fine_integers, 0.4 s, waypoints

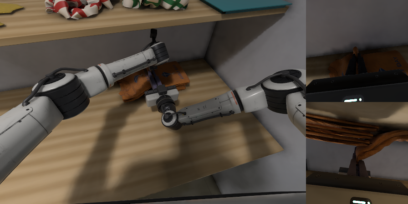R 625 -22 897, 97 24 0, -24 97 0, 6. L 733 4 885, 75 18 -64, 23 -97 -1, 8. Base. Head -3 52. Camera 145 -4 1294, 62 -3 -78, -5 -100 0
62547,-2242,89717,-1899,15635,1857,649,73343,382,88537,-27365,-3188,-12781,752,0,0,0,-518,9007

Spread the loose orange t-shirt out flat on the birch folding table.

62390,-1512,90247,-2543,15532,1196,605,73241,1140,88829,-27987,-4022,-13235,600,-57,0,0,-445,9032
